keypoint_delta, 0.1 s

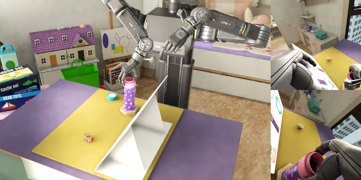R -27 685 1213, 0 100 0, -90 0 -43, 57, tips 13 4 105, 21 73 105, 5 73 105, -8 35 48, -18 34 43. L 133 481 1134, -41 87 29, 57 -1 82, 38, tips 12 -5 104, 13 -74 105, 5 -37 62, -9 -34 55, -19 -33 49. Base. Camera 868, 0 52 86, 100 0 0

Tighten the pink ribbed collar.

R500499500474500544529501459t500495500i500506500m500505500r500498502l500499503 L500500501502500502497500495t500501500i500500500m500500500r500500500l500500500 B500500500
